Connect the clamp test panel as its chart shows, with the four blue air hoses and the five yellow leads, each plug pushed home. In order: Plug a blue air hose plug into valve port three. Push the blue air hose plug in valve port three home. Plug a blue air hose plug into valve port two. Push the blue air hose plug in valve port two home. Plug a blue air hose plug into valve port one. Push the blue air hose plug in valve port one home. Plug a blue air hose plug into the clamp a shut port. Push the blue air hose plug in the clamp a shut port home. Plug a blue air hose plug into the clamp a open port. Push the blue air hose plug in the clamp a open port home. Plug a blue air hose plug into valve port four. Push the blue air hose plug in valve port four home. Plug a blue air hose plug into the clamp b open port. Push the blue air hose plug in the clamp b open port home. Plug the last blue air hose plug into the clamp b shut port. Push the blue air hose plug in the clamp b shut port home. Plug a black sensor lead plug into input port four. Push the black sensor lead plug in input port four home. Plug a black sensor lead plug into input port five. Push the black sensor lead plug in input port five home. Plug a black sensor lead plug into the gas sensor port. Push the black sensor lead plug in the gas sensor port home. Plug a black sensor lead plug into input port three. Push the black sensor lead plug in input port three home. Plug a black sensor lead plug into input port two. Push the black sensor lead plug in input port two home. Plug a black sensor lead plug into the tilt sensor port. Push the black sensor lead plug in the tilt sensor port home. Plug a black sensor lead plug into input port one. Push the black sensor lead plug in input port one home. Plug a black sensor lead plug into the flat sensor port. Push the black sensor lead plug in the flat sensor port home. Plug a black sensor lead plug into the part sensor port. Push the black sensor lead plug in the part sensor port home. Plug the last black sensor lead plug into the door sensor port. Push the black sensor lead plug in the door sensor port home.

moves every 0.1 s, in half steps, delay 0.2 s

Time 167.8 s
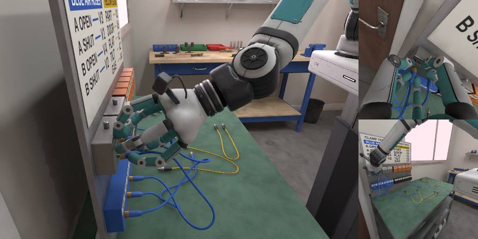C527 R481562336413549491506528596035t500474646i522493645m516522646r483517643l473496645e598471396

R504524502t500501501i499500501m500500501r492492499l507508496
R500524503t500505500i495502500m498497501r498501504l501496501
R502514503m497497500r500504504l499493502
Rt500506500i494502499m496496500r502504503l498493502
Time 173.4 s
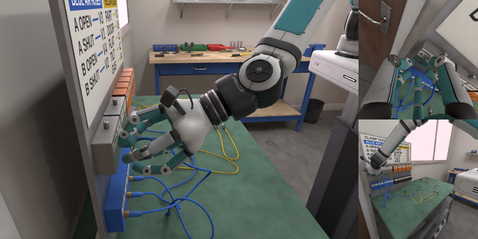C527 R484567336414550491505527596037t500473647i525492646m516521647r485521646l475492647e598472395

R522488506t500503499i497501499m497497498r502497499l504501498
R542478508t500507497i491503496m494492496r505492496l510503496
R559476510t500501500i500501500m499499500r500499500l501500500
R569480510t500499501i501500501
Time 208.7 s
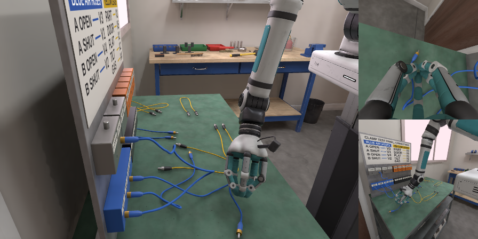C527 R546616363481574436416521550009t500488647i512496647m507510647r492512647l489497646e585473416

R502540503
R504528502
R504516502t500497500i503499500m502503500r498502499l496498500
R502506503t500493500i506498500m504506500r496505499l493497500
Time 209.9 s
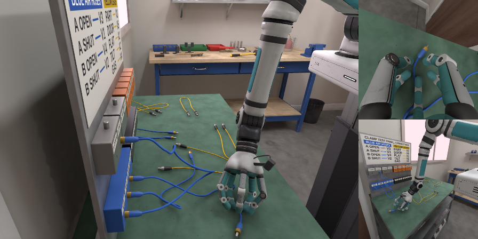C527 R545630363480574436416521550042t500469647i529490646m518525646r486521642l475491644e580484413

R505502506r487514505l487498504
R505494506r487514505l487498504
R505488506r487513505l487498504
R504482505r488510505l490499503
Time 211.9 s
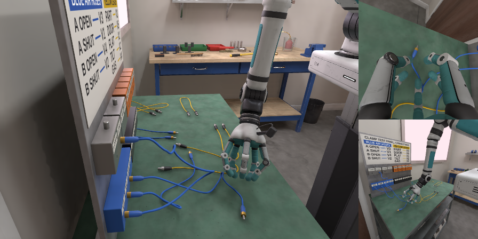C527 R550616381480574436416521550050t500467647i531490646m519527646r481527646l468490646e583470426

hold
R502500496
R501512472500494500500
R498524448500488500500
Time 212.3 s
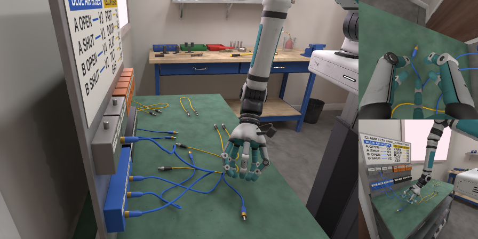C527 R550616381480574436416521550050t500467647i531490646m519527646r481527646l468490646e583470426

R496528442500486500500
R496526450498486501500
R498524461498490501500
R499524470500494500500
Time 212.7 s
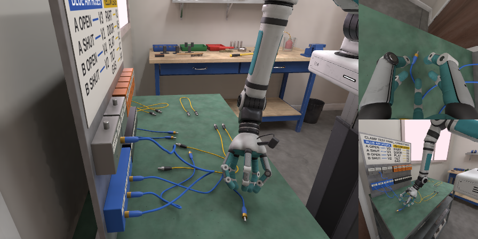C527 R549621371485574435413521544050t500467647i531490646m519527646r481527646l468490647e581475420

R501522479
R501522489t500502500i499500500m499499500r501499500l501500500
R501514494t500505500i495502500m497496500r503496500l505501500
R503508500t500508500i492503500m495493500r505493500l508502500
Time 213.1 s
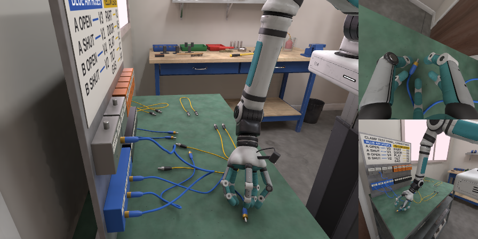C527 R549627364489574434410521539050t500467647i531490646m519527646r481527646l468490646e580482415

R501506502t500510500i490503500m494491500r506491500l510503500
R501506502t500511500i489504500m493491500r506490500l511504500
R503506500t500512500i488504500m493490500r506490500l511505500
R503504500t500507500i493502500m496494500r504494500l507503500
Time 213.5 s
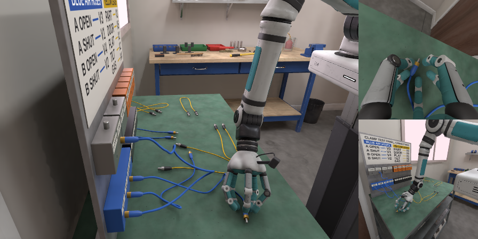C527 R549629363489574434410521539036t500475647i525492647m515521647r485521647l475491647e579484414

Rt500508496i489503494m493491494r506491494l510504494
Rt500506497i491503495m494492495r505492495l509504495
R501498502r504492496
R501494502r502494498l505504498
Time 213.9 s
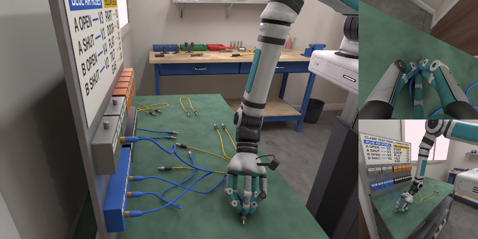C527 R549631363489574434410521539014t500486646i514495646m509512646r492514646l485494646e579485414

R501480502m498497499
R501460502
R504434502
R504420502
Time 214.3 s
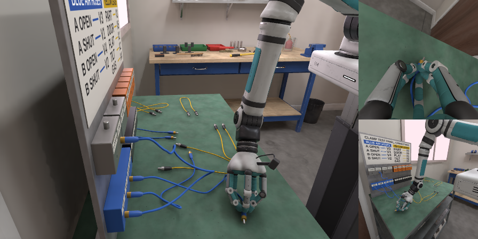C527 R549630363489574434410521539008t500489645i510497644m506509644r494512645l487494645e579484414

R504444502
R503480500
hold
hold
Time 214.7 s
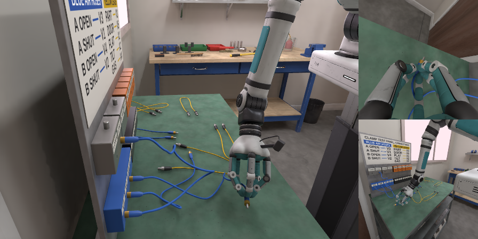C527 R549616363488574434410521539008t500489645i511497644m507509645r494512645l488494645e585472416

hold
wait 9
R501500502
R501522504
R499546506
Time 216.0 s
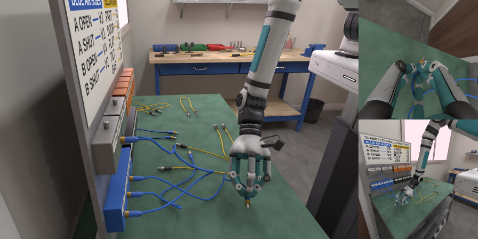C527 R549616362489574434410521539008t500489645i511497644m507509645r494512645l488494645e585472416

R499552506
R501544504
R502532503
R501522502
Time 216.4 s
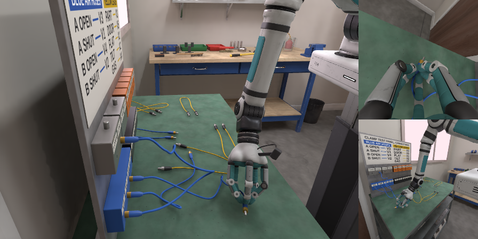C527 R549624363489574434410521539008t500489645i511497644m507509645r494512645l488494645e581479415

R501512502501500502500t500496500i502499500m501502500r498499499l499502499
R501502502t500486502i513496502m508511502r492508501l489499501
Rt500484501i520494502m512517502r488514501l482496501
Rt500483501i518494502m511516502r488515501l482495501
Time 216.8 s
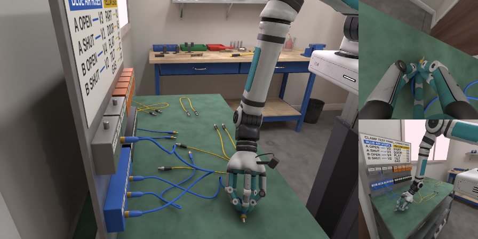C527 R549630363488574434410521539009t500488645i511496644m507509645r494512645l487494645e579484414

Ri512496501r492510501l488497501
Rr494507501l492498501
Rr494506502l493498502
R502500503r494506502l492498502
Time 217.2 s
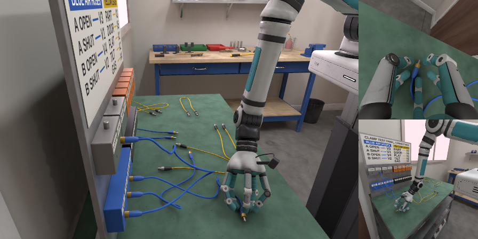C527 R549629363488574434410520539044t500469646i529490646m518525647r484523645l474491645e579484414

R504494505r494507502l491498502
R504484505r494507503l491498503
R504472505r495506502l492498502
R502458503r499501501l499500501
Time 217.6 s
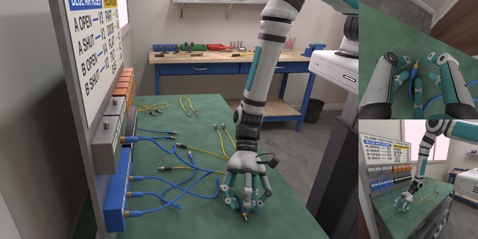C527 R549629363488574434410520539049t500467646i531490646m519527647r482526645l470490645e580484414

R505444509r502497499l503501499
R506436518l505501499
R508436529
R510444538r501498500
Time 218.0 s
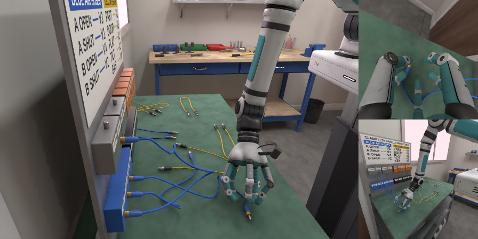C527 R549621364488575434410520539052t500467646i531490646m519527647r478530647l465489647e583476416

R507466528r501499500
R503486513
hold
hold
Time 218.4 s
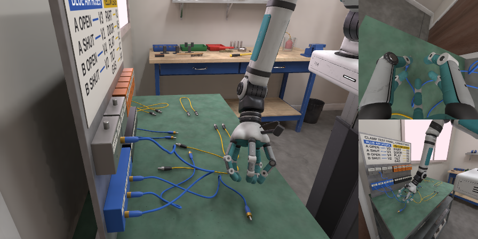C527 R550610370488574434410520539050t500467646i531490646m519527647r480527647l468490647e587466422

hold
hold
hold
R503512520498490501500
R508526539498480501500
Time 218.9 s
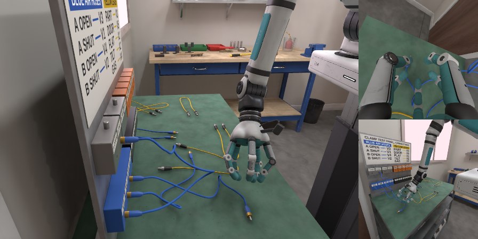C527 R550609370488574434410520539050t500467646i531490646m519527647r480527647l468490647e587466422

R509530547500478500500
R506524541500480500500
R505514526500486500500
R503504510
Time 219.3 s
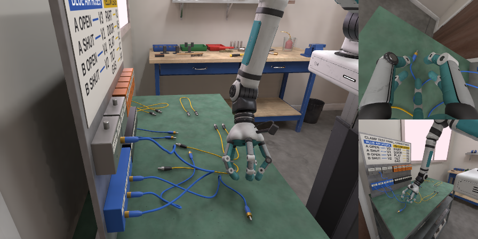C527 R551615378497574433406520527050t500467646i531490646m519527647r480527647l469490647e583470427

R502500503
hold
hold
R502498503
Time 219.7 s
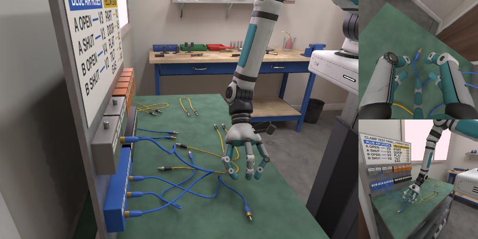C527 R552616380500574433405520523050t500467646i531490646m519527647r480527647l469490647e581472429

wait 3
R503510472
R506522442
R505528432
R503526442499500498500
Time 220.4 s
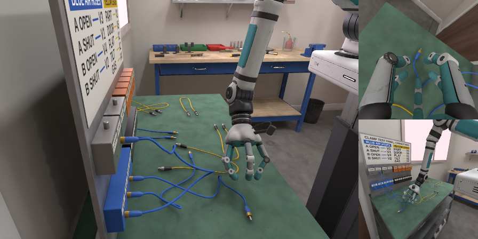C527 R552616380500574433405520523050t500467646i531490646m519527647r480527647l469490647e581473427

R501526459
R502526473500500500500
R502526483
R501520489
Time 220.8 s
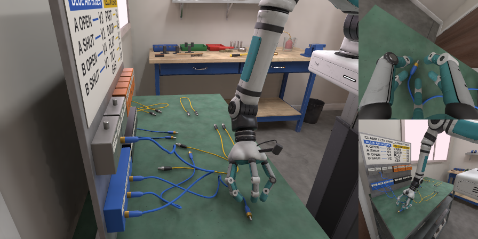C527 R552624365501574433405521522050t500467646i531490646m519527647r480527647l469490647e580480418

R502512496
hold
R502500503
hold
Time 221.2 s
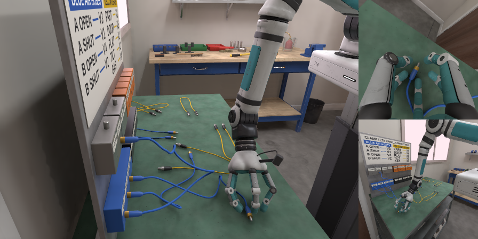C527 R552629362501574433405521523049t500467646i531490646m519527647r481526646l469489647e579484415

hold
hold
Rl499501500
hold
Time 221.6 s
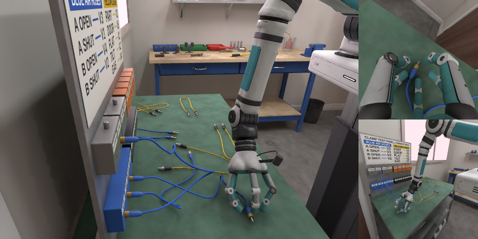C527 R552629362500574433405521523049t500467646i531490646m519527647r482526646l469489646e579484415

Rr498501501
Rl498501501
R503498500
R505498496
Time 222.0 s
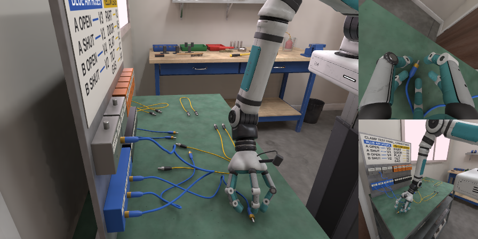C527 R552629362500574433405521523049t500467646i531490646m519527647r482526646l470490646e579484415

R506498495r498501501
hold
R504502499t500502500i498501500m499497500r501497500l502500500
R504506499t500505500i495502500m497494500r503494500l506501500
R503508498t500508500i491503500m495492500r505492500l509502500
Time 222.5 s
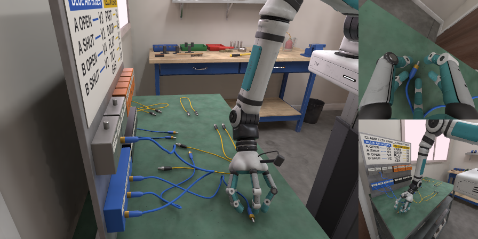C527 R553628361500574433405521523050t500467646i531490646m519527647r481527647l469491647e579484415

R503510498t500510500i489503500m493491500r506490500l510503500
R503508500t500511500i488504500m493490499r506490500l510504500
R503506500t500511500i488504500m492490499r505490500l510504500
Rt500503500i497501499m498497499r500497499l501501500
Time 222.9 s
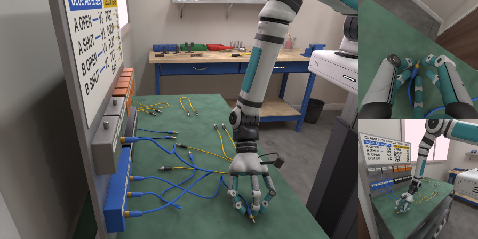C527 R553630361500574433405521523033t500475646i524492647m515520647r487520646l478492646e579485414

Rt500508496i487504493m491489493r507487493l512506494
Rt500517489i476508483m485479483r514476482l524511483
R503500500t500522486i471509478m482475478r517472477l530513477
R501492502t500513492i482507487m488484487r511478484l521512484
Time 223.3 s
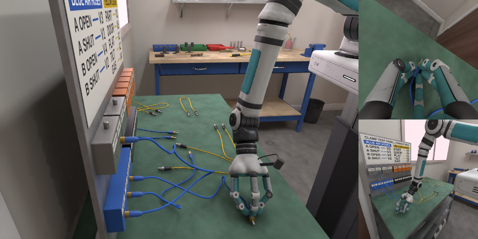C527 R553631361501574433405521523015t500484646i514495645m509512645r492515646l484492646e579486414

R501474502t500509495i487505491m492489491r508482488l516510488
R501452502i486506491m491488491r509481488l517511488
R501428502t500510494i485506490m491488490r509481486l518511487
R504424502t500506497i490504494m494492494r506485491l513509492
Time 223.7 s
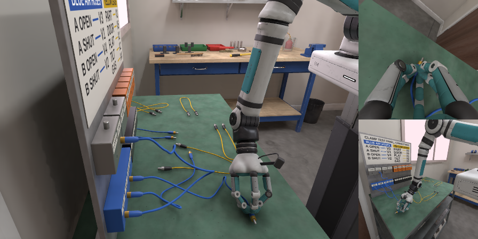C527 R553629361501574433405521523004t500490643i508496642m504506642r496512645l489492644e579484414

R504452502t500502499i496503498m497496498r503490495l507507496
Rt500499500i499501500m500500501r500493497l503505498
hold
Rt500501500m499499499
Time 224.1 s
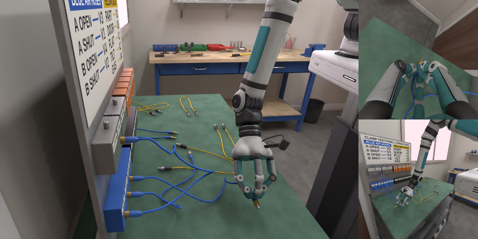C527 R554616361500574433405521523006t500489644i509496643m505506643r496513646l489492645e584473416

Rl505506497
hold
Rt500502499i497502498m498498499r502491496
hold
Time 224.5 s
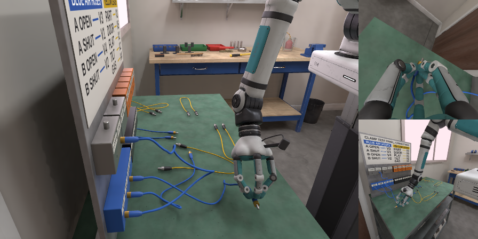C527 R553616361501574433405521523008t500487645i510496644m505507644r495514646l488492646e584473416

Rt500502499
hold
hold
hold
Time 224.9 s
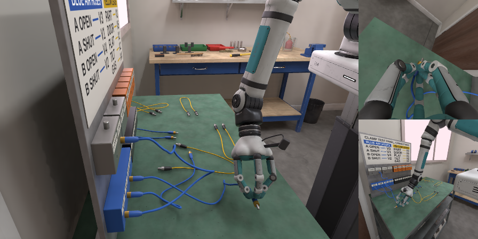C527 R553616361501574433405521523008t500487645i510496644m505507644r494514646l487493646e584473416

R501522502
R501548502
R503554500
R501546502
R502534503
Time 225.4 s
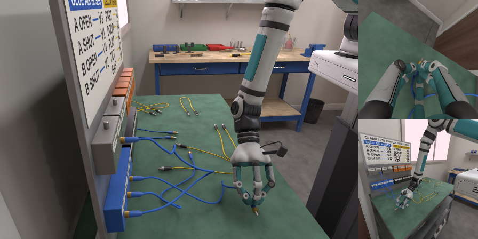C527 R553623361501574433405521522008t500487645i510496644m505507644r494514646l487493646e582478415

R502522503
R502510503t500497500i503500500m502503500r498496498l500503498
Rt500487502i513497502m509512502r492506500l489500500
Rt500483501i520495502m514519502r487512500l482498500
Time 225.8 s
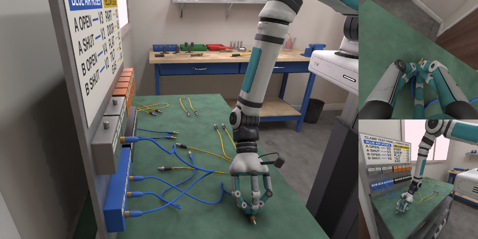C527 R553630361501574433405521522008t500487645i510496644m505507644r494514646l487493646e579485414

Rt500483501i519495502m512517502r487513500l482497501
Ri512496501r489512500
Rr490511501l490497502
Rr491510502l490498503
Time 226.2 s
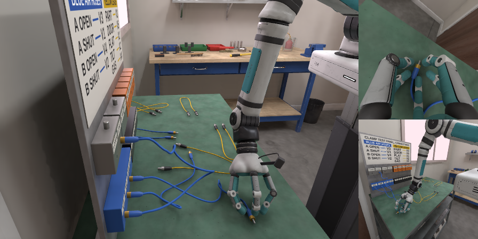C527 R553630361500574433405521523037t500472646i526492646m516522646r486521645l476492645e579485414

Rr491510503l490498503
R501496504r491509503l489497503
R501490504r491510504l489497503
R502492503l490498502
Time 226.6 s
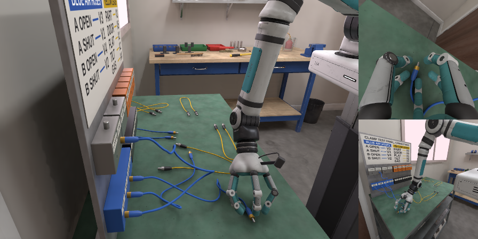C527 R553629361500574433405521522048t500467646i531490646m519527646r482525644l473491645e579485414

Rr494506503l493499502
hold
R502500503r496504502l496499501
Rr497503502l497499501
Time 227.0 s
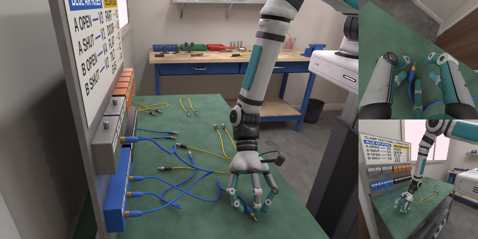C527 R553628361500574433405521523053t500467646i531490646m519527646r478530646l465489647e579484414

Rl498500501
Rr498502502l499500501
hold
Rr498501501l500501500
Rr499501501l500501500
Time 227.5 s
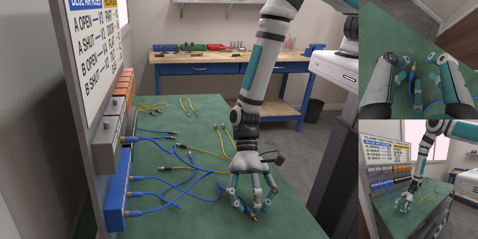C527 R553628361500574433405521523052t500467646i531490646m519527646r478529647l465489647e579484414

R503498500l501501499
R503488500r499500500
R503478500500496500500l502501499
R504478502500484500500r501498499
R504484502500470500500r502498499l502500500
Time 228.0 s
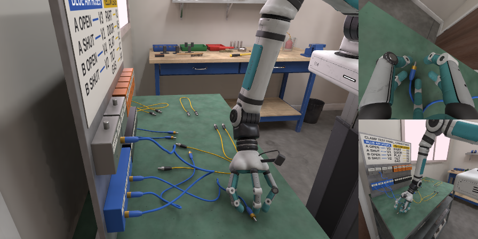C527 R553627361500574433405521523052t500467646i531490646m519527646r478529648l467489647e580483415

R504494502500462500500
R504504502500464500500
R503512500500474500500
R501514502500486500500
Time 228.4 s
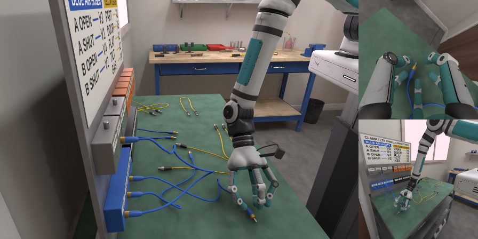C527 R554624361513574434402521504051t500467646i531490646m519527646r479528647l468490647e580482416

R501516502500494500500
R501514502t500501500i499501500m500499500r502498500l502501500
R501512502t500504500i495502500m498496500r504495500l505502500
R501508502t500508500i492503500m496494500r505493500l508503500
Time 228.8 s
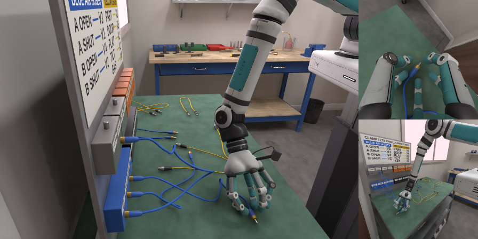C527 R554627361522574437403521491051t500467646i531490646m519527646r480527647l469490647e578487415

R503508500t500510500i490503500m494492500r505491500l510504500
R503508500t500511500i489504500m493491500r505490500l511505500
R503506500t500511500i488504500m493491500r506490500l511505500
R503504500t500511500i490503500m493490500r505491500l504503500
